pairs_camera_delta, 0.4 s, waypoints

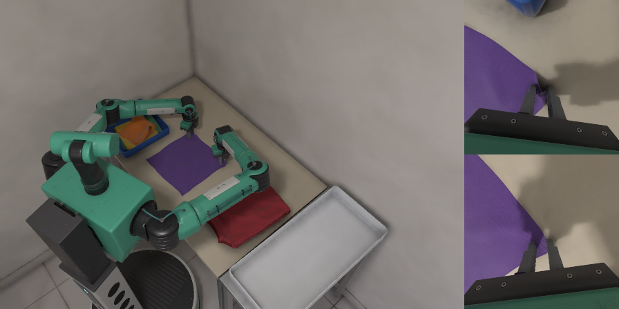R -43 36 1911, -3 62 78, 97 -19 18, 20. L -219 -108 2024, -1 64 77, 42 -69 59, 21. Base. Camera 1543, 0 -61 -79

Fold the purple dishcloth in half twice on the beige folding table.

R: position x=-4 y=+7 z=+6 rotation rx=-0.2 ry=-0.6 rz=+0.5 grip=-8 | L: position x=-3 y=+10 z=+4 rotation rx=-0.4 ry=-0.5 rz=+0.4 grip=-8 | base forward=+0 left=+0 turn_left=+0.0
